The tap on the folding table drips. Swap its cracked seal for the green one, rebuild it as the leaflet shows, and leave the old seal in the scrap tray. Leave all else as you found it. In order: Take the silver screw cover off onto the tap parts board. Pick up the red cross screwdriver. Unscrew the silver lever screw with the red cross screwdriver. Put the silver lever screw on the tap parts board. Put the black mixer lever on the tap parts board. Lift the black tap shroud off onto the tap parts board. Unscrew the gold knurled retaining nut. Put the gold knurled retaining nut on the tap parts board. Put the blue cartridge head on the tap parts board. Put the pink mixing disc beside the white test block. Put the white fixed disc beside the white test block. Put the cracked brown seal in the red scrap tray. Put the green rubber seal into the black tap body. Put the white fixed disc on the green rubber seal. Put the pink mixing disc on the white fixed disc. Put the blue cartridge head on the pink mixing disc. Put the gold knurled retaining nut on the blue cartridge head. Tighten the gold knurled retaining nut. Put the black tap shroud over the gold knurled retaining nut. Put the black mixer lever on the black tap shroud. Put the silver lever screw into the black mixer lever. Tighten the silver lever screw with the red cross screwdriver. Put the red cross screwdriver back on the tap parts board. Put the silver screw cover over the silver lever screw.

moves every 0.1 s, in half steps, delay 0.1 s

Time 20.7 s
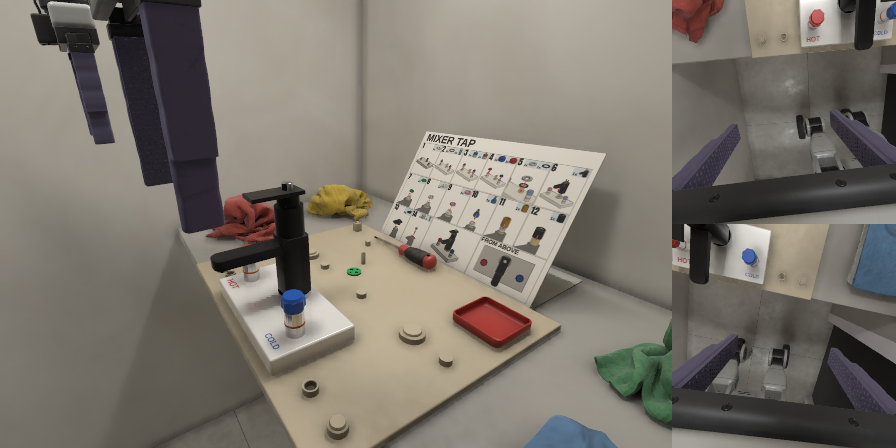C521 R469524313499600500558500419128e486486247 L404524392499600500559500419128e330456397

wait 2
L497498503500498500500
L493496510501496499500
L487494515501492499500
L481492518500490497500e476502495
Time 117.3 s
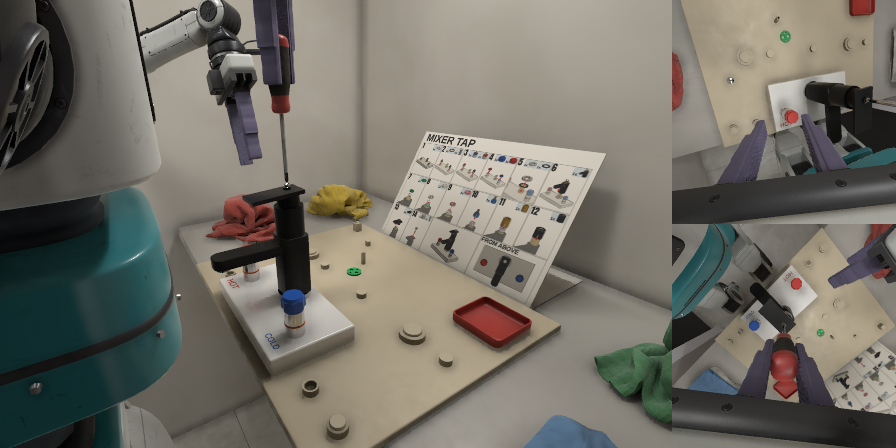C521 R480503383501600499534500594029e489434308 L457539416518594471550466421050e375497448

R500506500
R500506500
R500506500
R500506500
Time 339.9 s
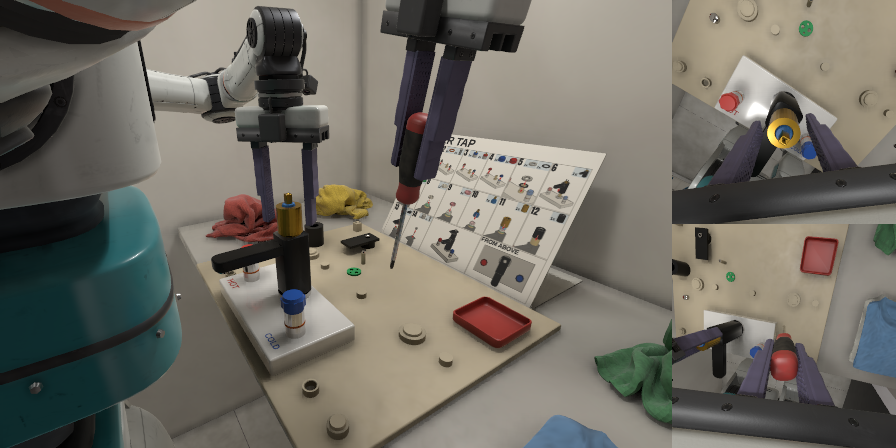C521 R521526346488598518552521417029e537474261 L479557382500600499596500474062e439509442

L500500500500538500500
L500500500500556500500
L500500500500560500500
L500500500500560500500
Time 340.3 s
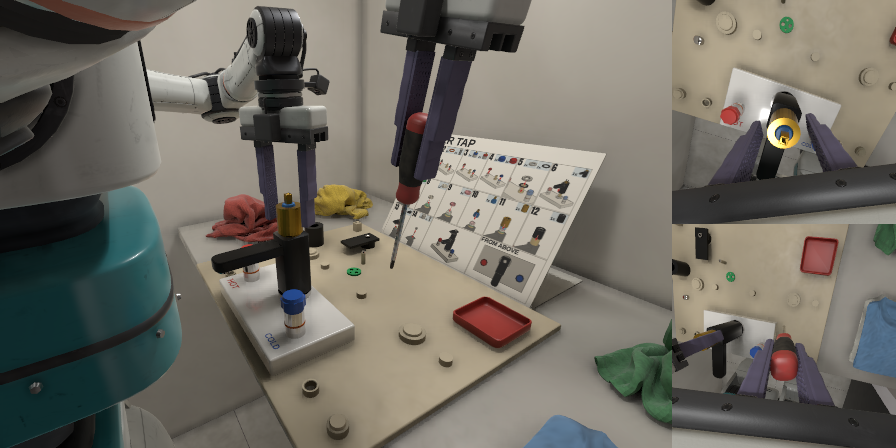C521 R521526346488598518552521417029e537474261 L479557382500600499584500445062e439509442

L500500500500560500500
L500500500500560500500
L500500500501560501500
L500500500503560500500
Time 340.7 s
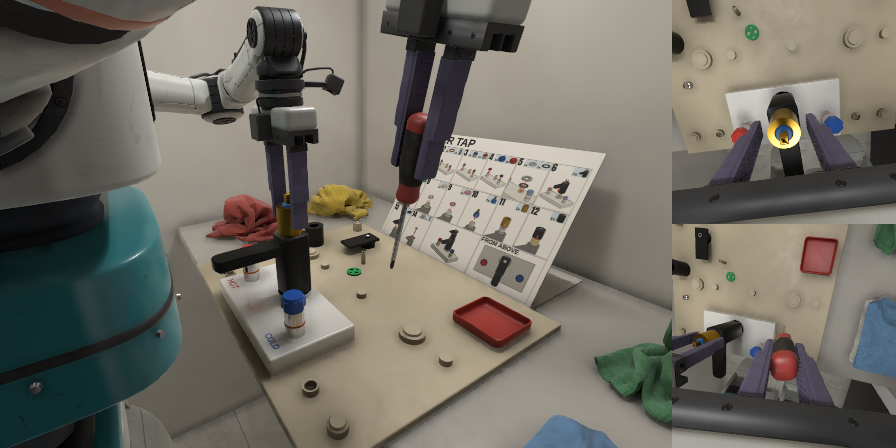C521 R521526346488598518552521417029e537474261 L479557382500600499550500414062e439510442

L500500500501560499500
L499500501500560500500
L499500501500560500500
L500500500500560500500
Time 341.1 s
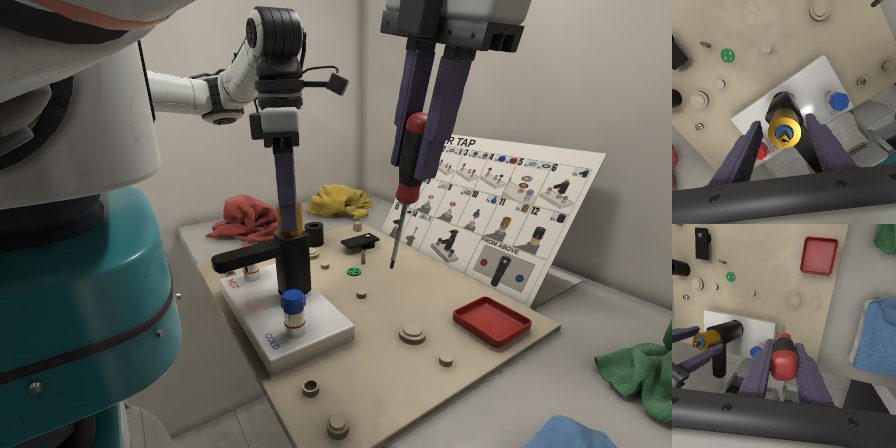C521 R521526346488598518552521417029e537474261 L478557383500600500506500400062e439510442

L500500500500560500500
L500500500500560500500
L500500500501560501500
L501500499501560501500
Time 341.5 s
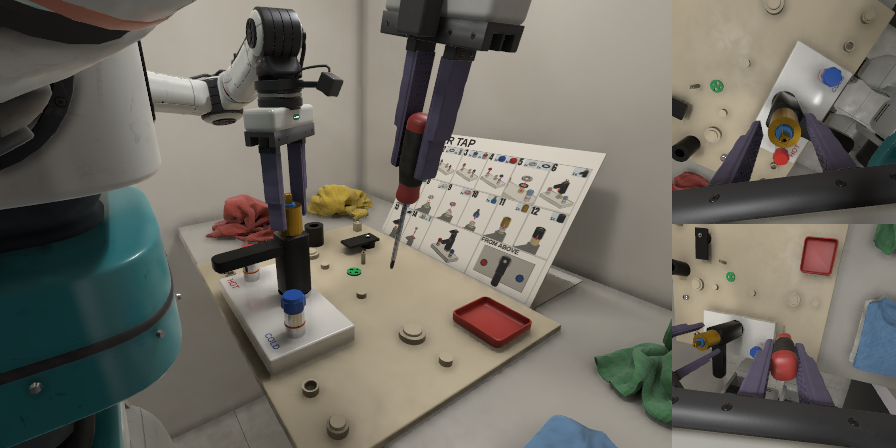C521 R521526346488598518552521417029e537474261 L479557383500600500461500408062e439510442

L501500499500560500500
L500500500500560500500
L500500500500560500500
L500500500500560500500
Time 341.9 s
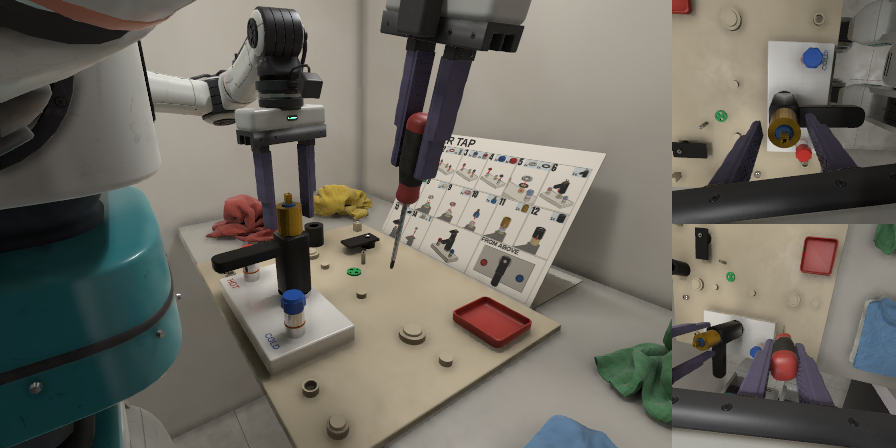C521 R521526346488598518552521417029e537474261 L479557384500600501424500436062e439510442

L500500500501560499500
L500500500501560499500
L500500500500560500500
L500498500500560500500
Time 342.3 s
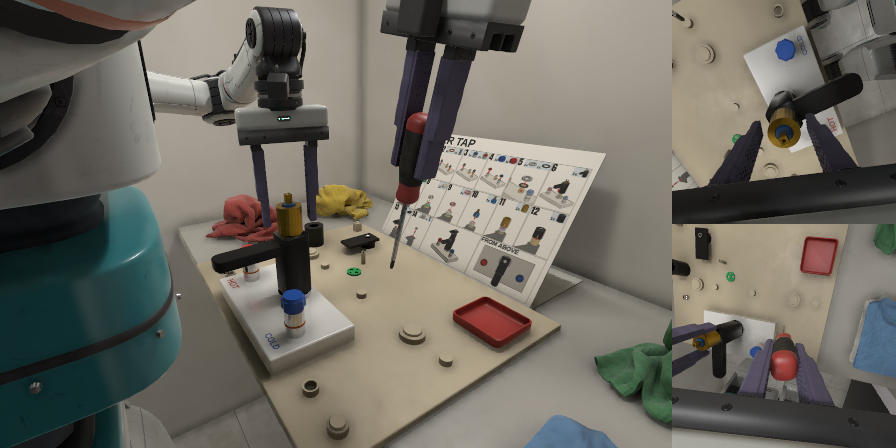C521 R521526346488598518552521417029e537474261 L479557384501600502403501477062e439510442

L500500500500560500500
L500500500500560500500
L500500500500546500500
L500500500500522500500
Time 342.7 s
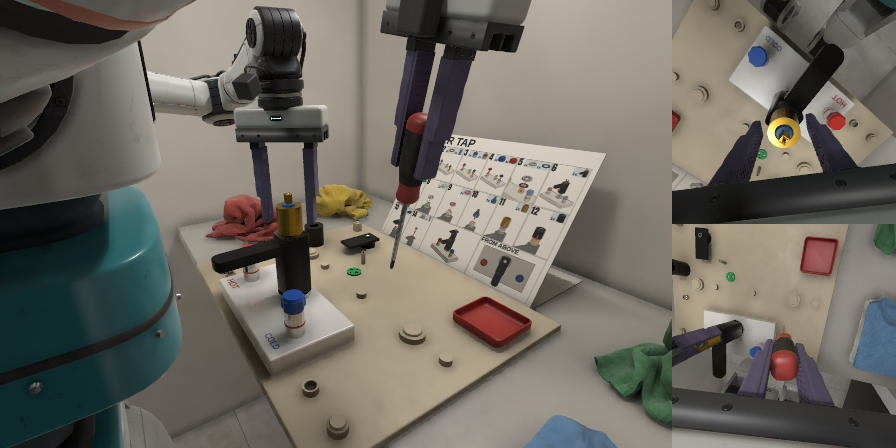C521 R521526346488598518552521417029e537474261 L480557384501600501402501522062e439511442

hold
hold
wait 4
L499500499500500500496
hold
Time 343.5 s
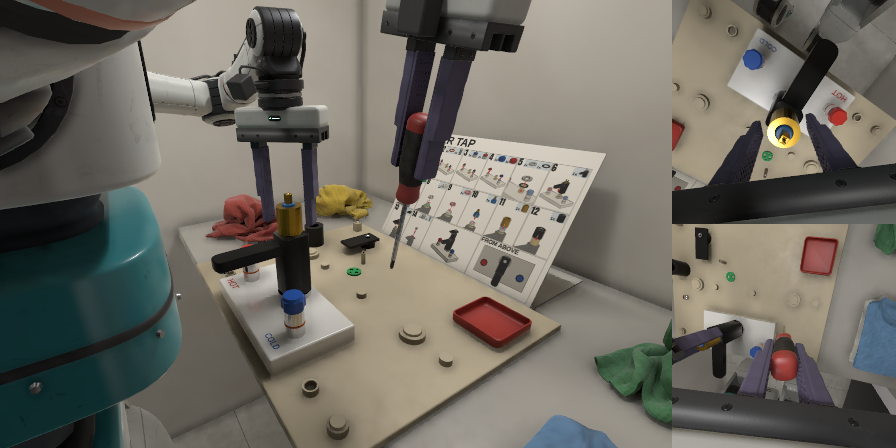C521 R521526346488598518552521417029e537474261 L480557384501600501404501527062e439511442

L500500500
L500500500500500500496
hold
L500500500500500500496
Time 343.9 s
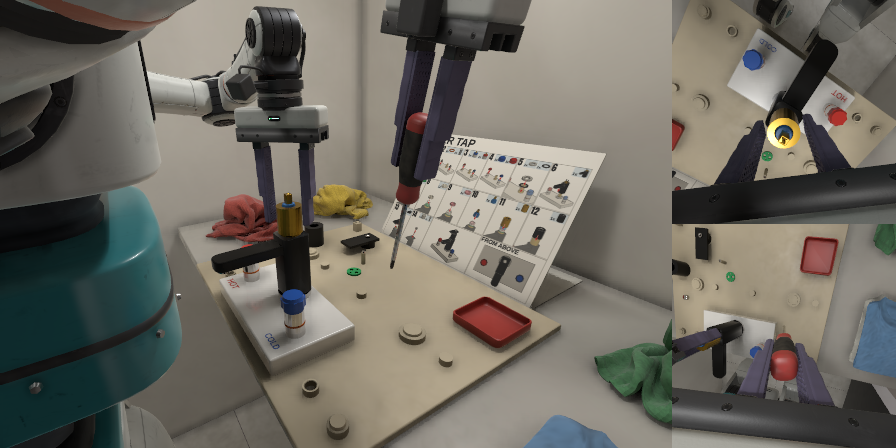C521 R521526346488598518552521417029e537474261 L480557383501600501404501527054e439511442

hold
L500500500500500500496
hold
L500500500500500500496
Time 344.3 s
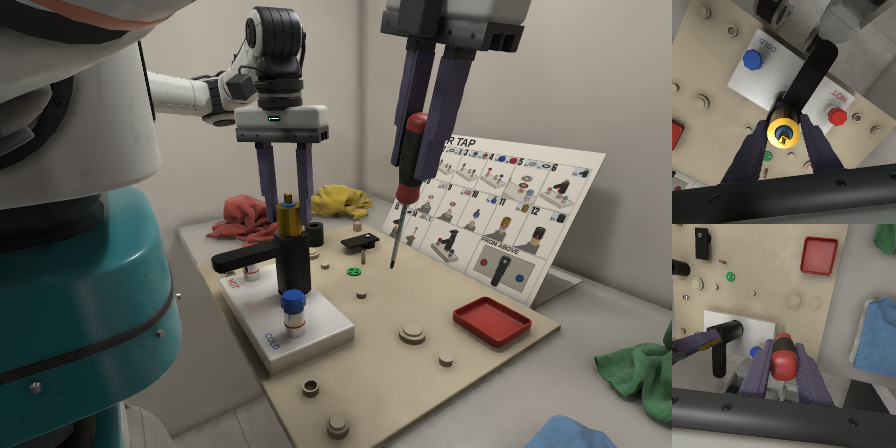C521 R521526346488598518552521417029e537474261 L480557383501600501404501527046e439511442

hold
L500500500500500500496
hold
L500500500500500500496
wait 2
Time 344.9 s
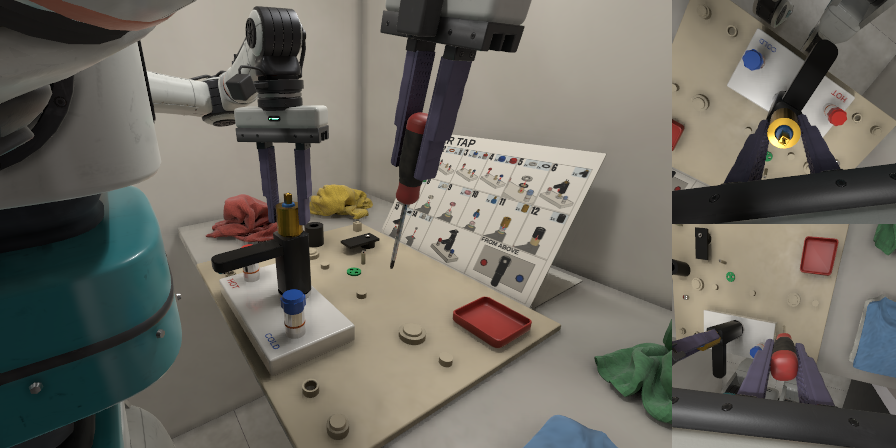C521 R521526346488598518552521417029e537474261 L480557383501600501404501527041e439511442

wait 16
L500500500500492500500
L500500500500480500500
L500500500500472500500
L500500500500470500500
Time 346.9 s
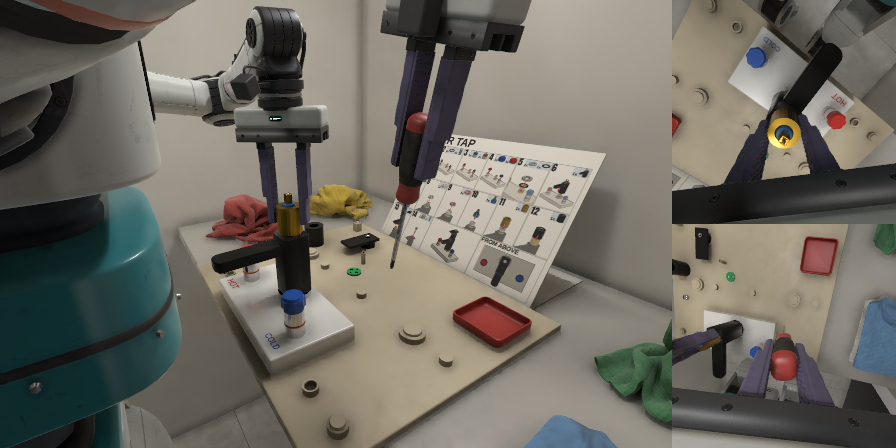C521 R521526346488598518552521417029e537474261 L480557384501600501401501517041e439511442

L500500500500470500500
L500500500500470500500
L500500500500470500500
L500500500500470500500
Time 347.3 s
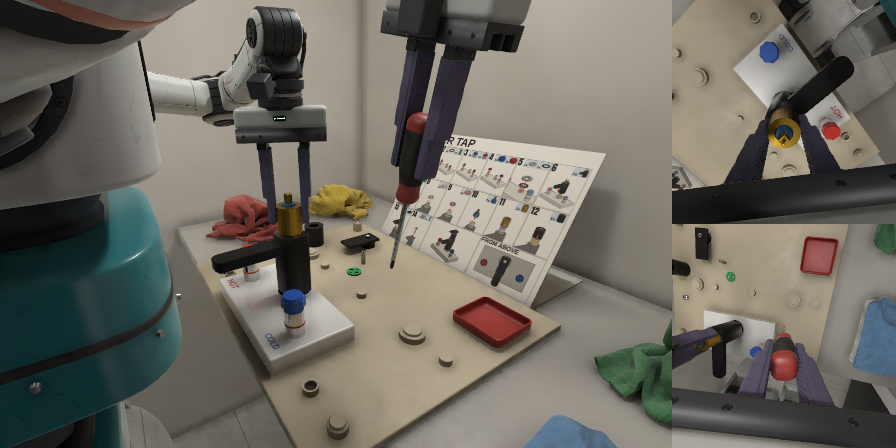C521 R521526346488598518552521417029e537474261 L480557384500600501400500494041e439511441

L500500500500470500500
L500500500500470500500
L500500500500470500500
L500500500500470500500
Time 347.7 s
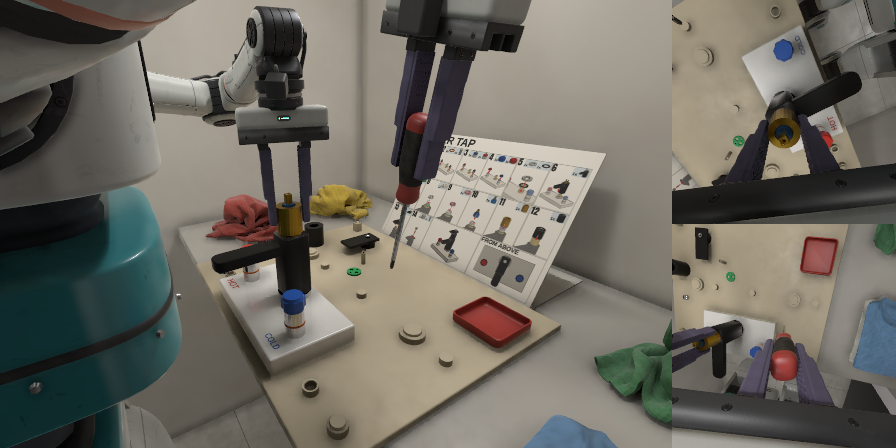C521 R521526346488598518552521417029e537474261 L479557384500600501404500471041e439511441

L500500500500470500500
L500500500500470500500
L500500500500470500500
L500500500499470499500
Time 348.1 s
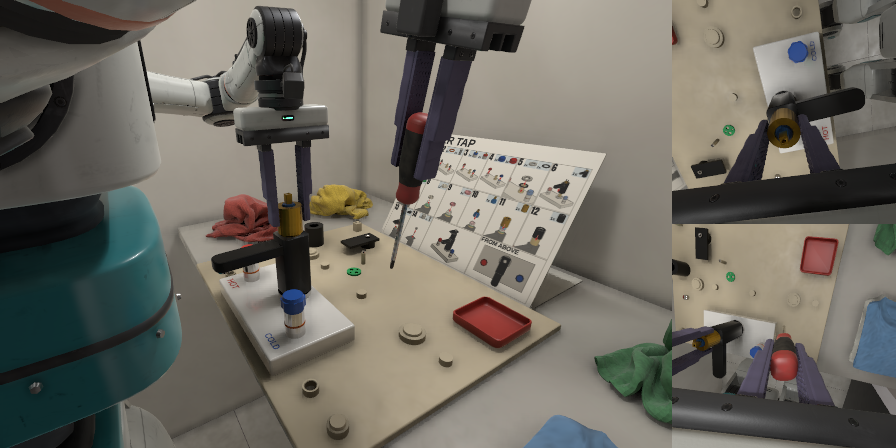C521 R521526346488598518552521417029e537474261 L479557383500600501414500449041e440511441

L500500500499470499500
L500500500500470500500
L500500500500478500500
L500500500500490500500
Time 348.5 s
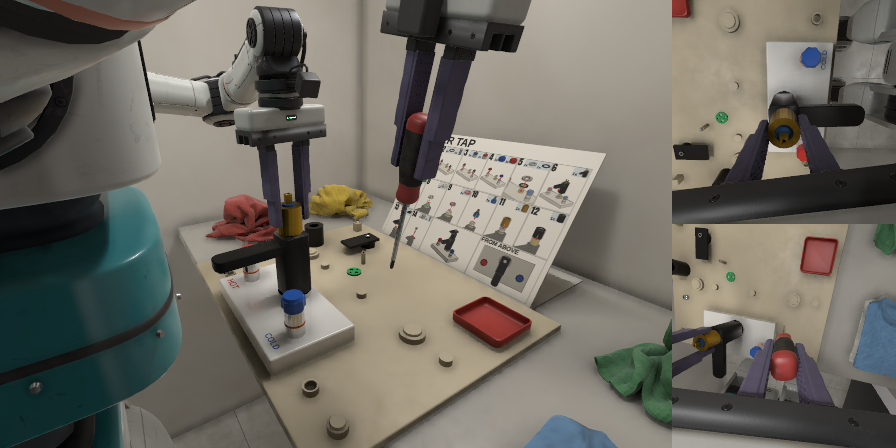C521 R521526346488598518552521417029e537474261 L479557383500600501427501431041e439511441

hold
hold
L500500500500494500500
L500500500500466500500
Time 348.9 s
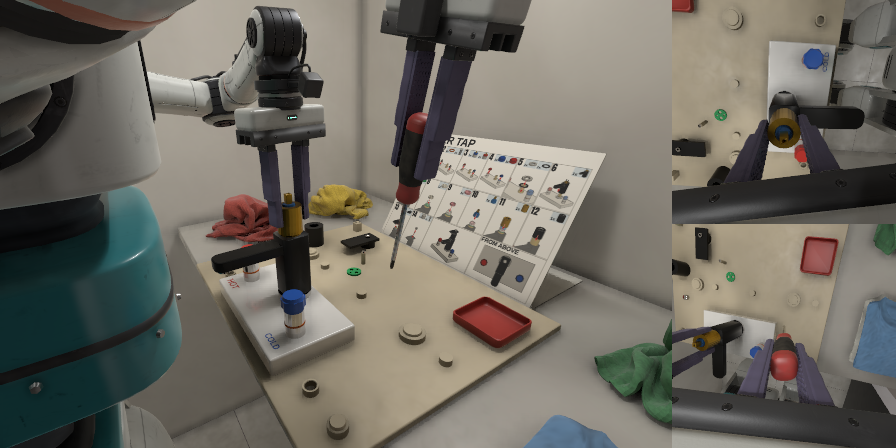C521 R521526346488598518552521417029e537474261 L479557383500600501429501429041e439511441

L500500500500438500500
L500500500500424500500
L500500500500422500500
L500500500500422500500
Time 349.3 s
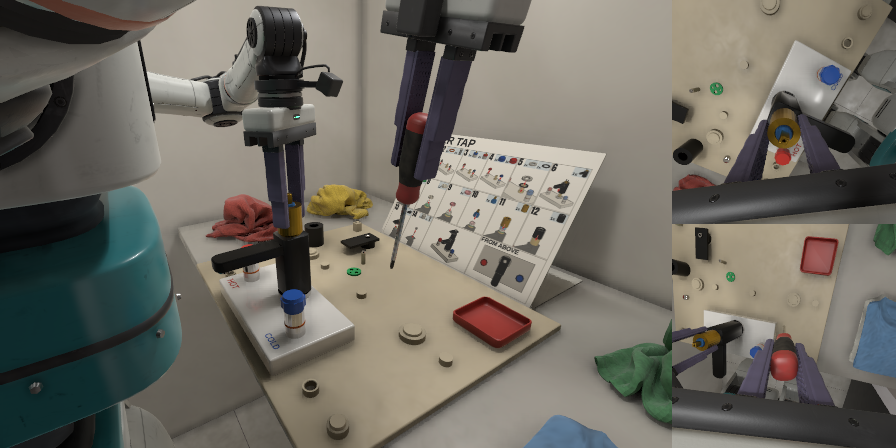C521 R521526346488598518552521417029e537474261 L479557383499600501469500405041e439511441

L500500500500420500500
L500500500500420500500
L500500500499422499500
L500500500499422499500
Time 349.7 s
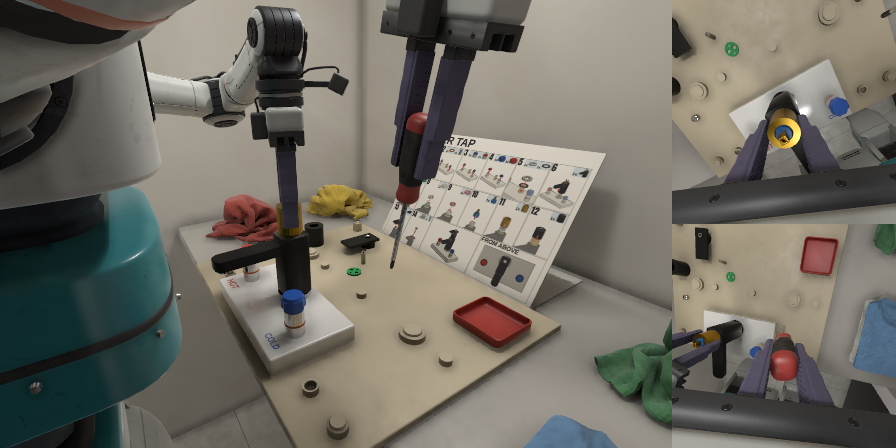C521 R521526346488598518552521417029e537474261 L478557382499600500529500404041e440511441

L500500500500422500500
L500500500500422500500
L500500500499420499500
L500500500499420499500
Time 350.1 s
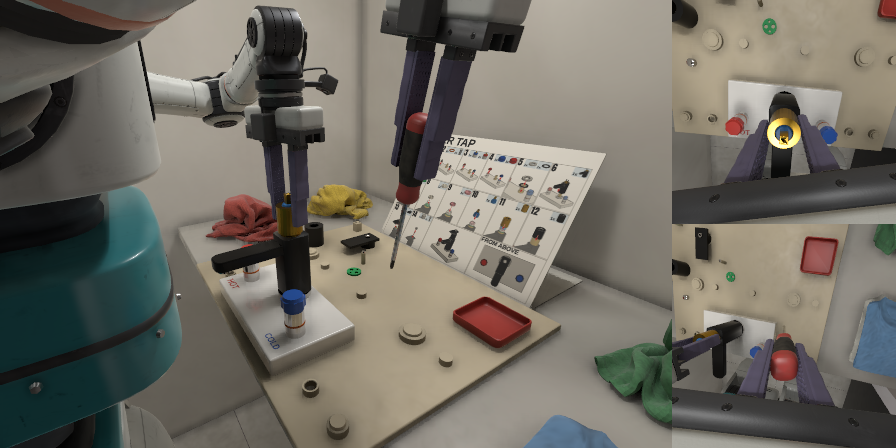C521 R521526346488598518552521417029e537474261 L479557382500600500578500438041e440511441

L500500500500422500500
L500500500500428500500
L500500500499454499500
hold
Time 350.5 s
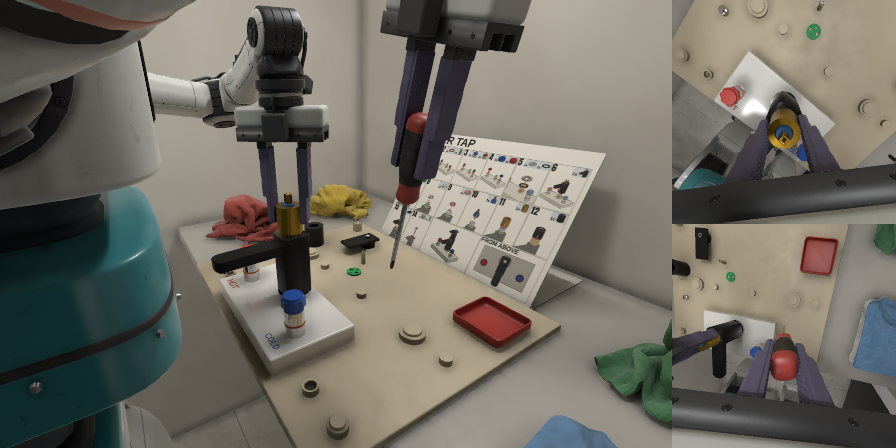C521 R521526346488598518552521417029e537474261 L479557381500600499599500488041e440512441

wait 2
L500500500500500500500
L500498500
Le498486504
L500500500e500500500
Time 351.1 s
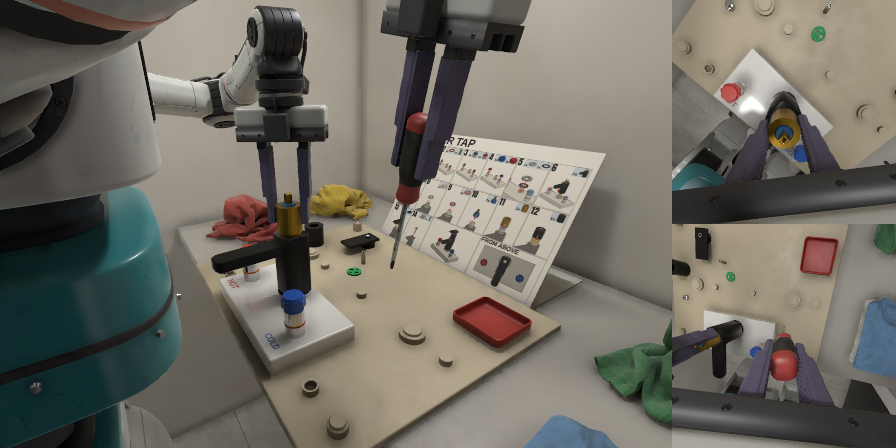C521 R521526346488598518552521417029e537474261 L479557381500600499600500491041e439512441

hold
hold
hold
hold
hold
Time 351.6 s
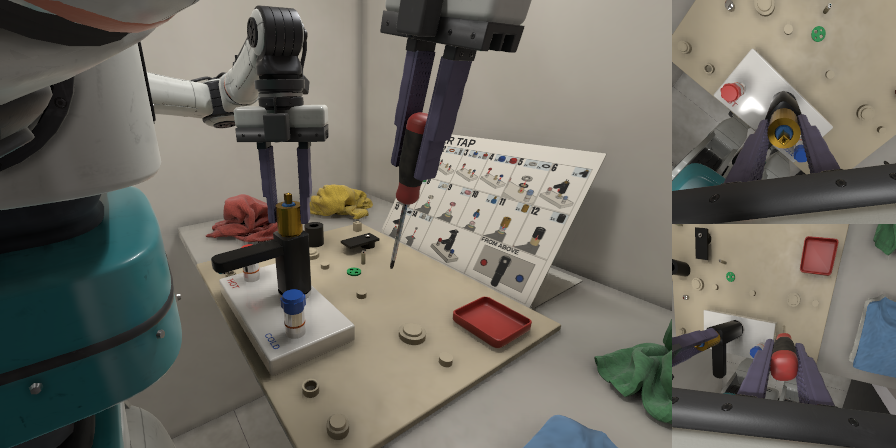C521 R521526346488598518552521417029e537474261 L479557381500600499600500491041e439512441

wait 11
L500500500500500500521
hold
hold
hold
hold
hold
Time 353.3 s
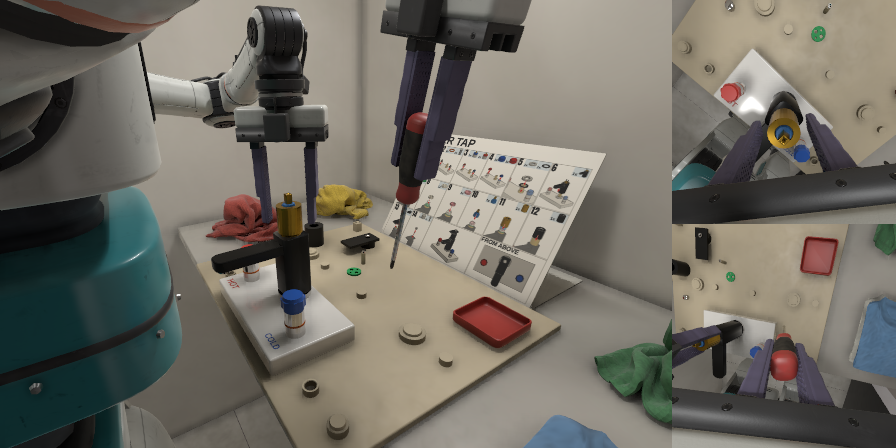C521 R521526346488598518552521417029e537474261 L479557381500600499600500491062e439512441

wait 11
L500500500500510500500
L500500500500534500500
L500500500500552500500
L500500500500560500500
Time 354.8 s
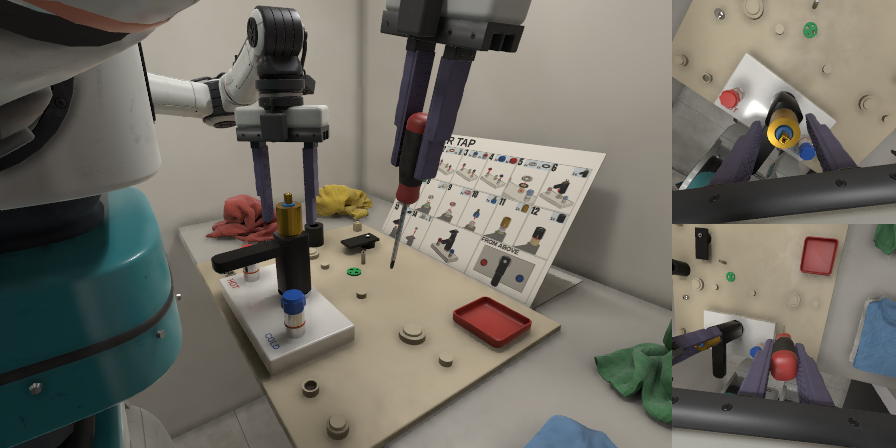C521 R521526346488598518552521417029e537474261 L479557382500600499597500474062e439512441

L500500500500560500500
L500500500500560500500
L500500500500560500500
L500500500501560501500
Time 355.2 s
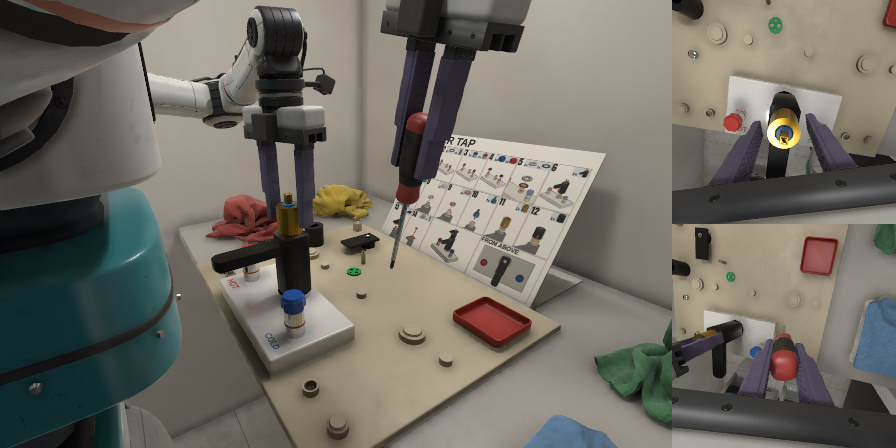C521 R521526346488598518552521417029e537474261 L479557382500600499575500433062e439512441

L500500500501560501500
L499500499500560500500
L499500501500560500500
L499500501501560499500
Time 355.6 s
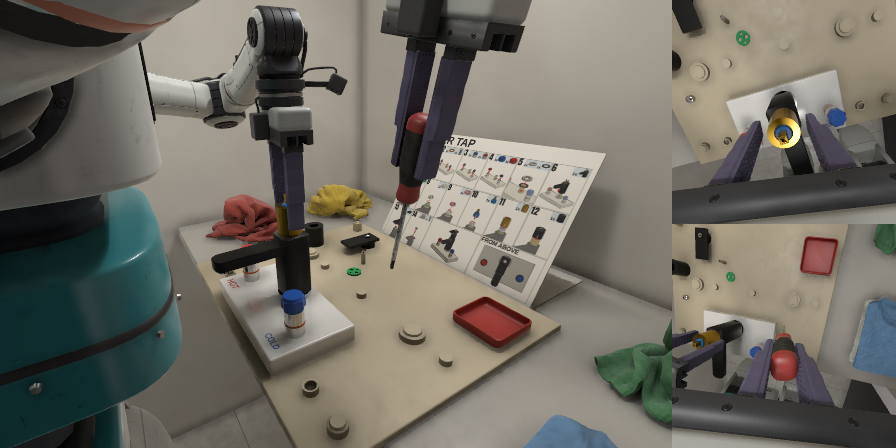C521 R521526346488598518552521417029e537474261 L478557382499600500537500407062e440512441

L500500500501560499500
L501500499500560500500
L501500499500560500500
L500500500500560500500
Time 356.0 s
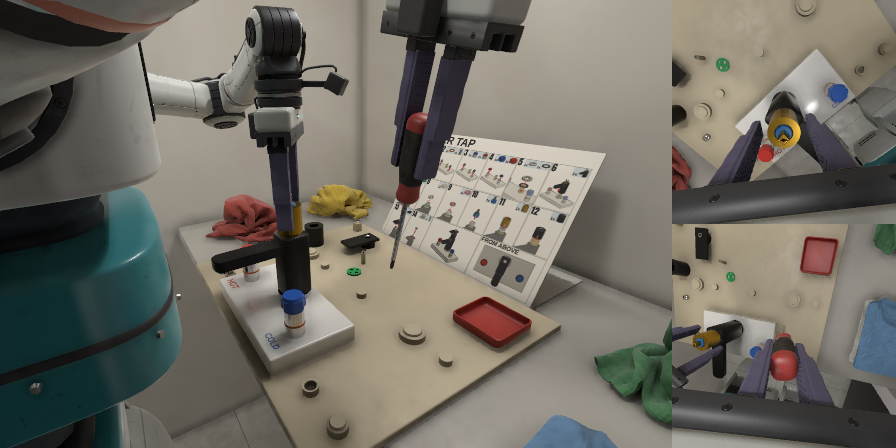C521 R521526346488598518552521417029e537474261 L478557383500600501491501400062e440512441

L500500500500560500500
L501500501500560500500
L501500501500560500500
L500500500501560501500
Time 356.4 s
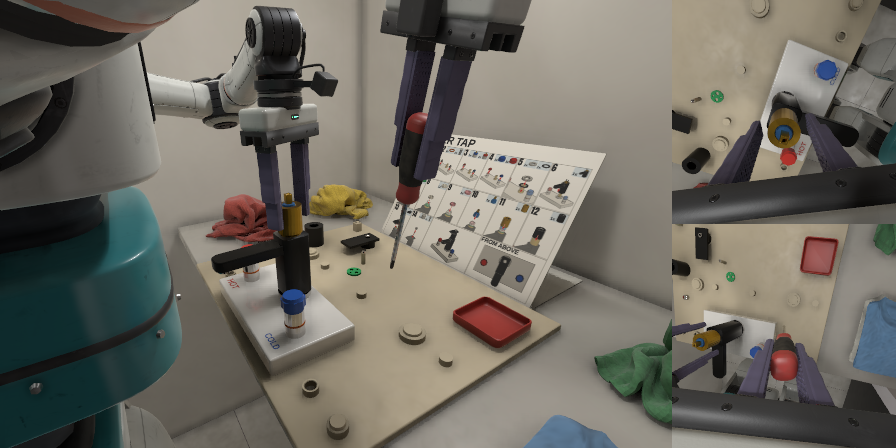C521 R521526346488598518552521417029e537474261 L479557383500600501447501415062e439512441

L500500500501560501500
L500500500501560499500
L500500500501560499500
L499500499500560500500
